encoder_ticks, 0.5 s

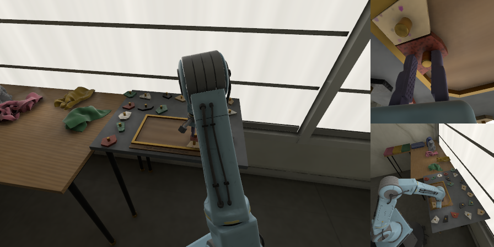R joints 9 35 -16 102 -1 57 5, 535 -164 875, -4 5 -100, 78 62 0, 21. Torso joints 448. Base. Head -27 40. Camera 16 146 1446, 68 -35 -64, -45 -89 0
2146,2448,1868,3205,2040,2691,2101,21,448,0,0,2048,1742,2503

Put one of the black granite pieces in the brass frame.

2153,2461,1837,3116,2028,2778,2151,21,448,0,0,2048,1742,2503
